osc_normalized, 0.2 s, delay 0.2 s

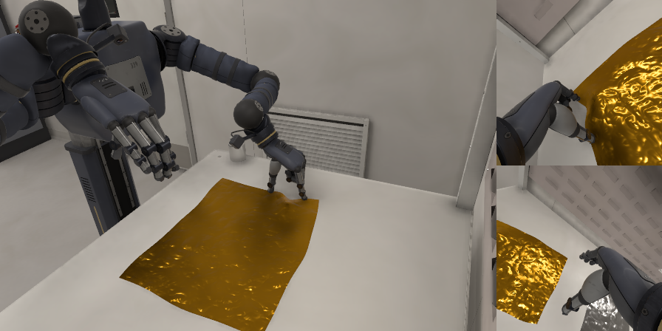R 477 -321 1126, 0 0 -100, 100 0 0, 96, tips 15 -12 123, 21 106 124, 4 106 125, -13 107 122, -28 104 102. L 564 33 867, 2 0 -100, -100 -5 -2, 54, tips 15 3 125, 15 -88 128, 6 -44 68, -10 -41 60, -21 -41 54. Camera 884 -657 1381, -46 74 -49, 87 49 -8

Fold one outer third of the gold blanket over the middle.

[0.000, 0.000, 0.000, 0.000, 0.000, 0.000, -1.00, 0.000, 0.000, 0.000, 0.000, 0.000, 0.000, 0.000, 0.000, 0.000, 0.000, 0.000, 0.000, 0.000, 0.000, 0.000, 0.001, 0.000, 0.006, 0.000, 0.000, 0.000, 0.21, 0.000, 0.000, 0.000, -0.003, 0.007, -0.002, 0.000, -0.003, -0.008, -0.006, -0.007, -0.010, -0.001, -0.005, -0.013]
